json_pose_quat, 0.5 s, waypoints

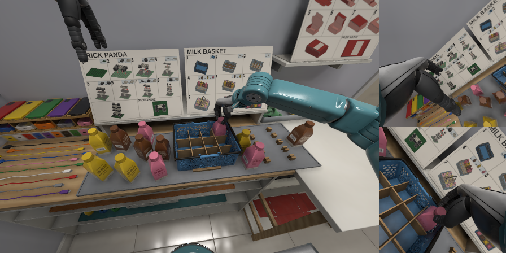R 566 -226 149, 1 0 -100, 98 21 1, 22, tips 16 27 124, 22 63 125, 4 65 125. L 542 148 442, 0 0 -100, -100 0 0, 96, tips 15 12 123, 21 -106 124, 4 -106 125. Camera 170 -14 515, 71 -13 -69, -18 -98 0
{"right": {"position": [0.566, -0.226, 0.149], "rotation": [0.005, 0.628, 0.778, 0.002], "gripper": 0.022, "thumb": [0.016, 0.027, 0.124], "index": [0.022, 0.063, 0.125], "middle": [0.004, 0.065, 0.125]}, "left": {"position": [0.542, 0.148, 0.442], "rotation": [0.000, -0.707, 0.707, 0.000], "gripper": 0.096, "thumb": [0.015, 0.012, 0.123], "index": [0.021, -0.106, 0.124], "middle": [0.004, -0.106, 0.125]}}

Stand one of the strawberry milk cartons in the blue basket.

{"right": {"position": [0.566, -0.226, 0.148], "gripper": 0.038, "thumb": [0.016, 0.017, 0.124], "index": [0.022, 0.075, 0.125], "middle": [0.004, 0.075, 0.125]}}
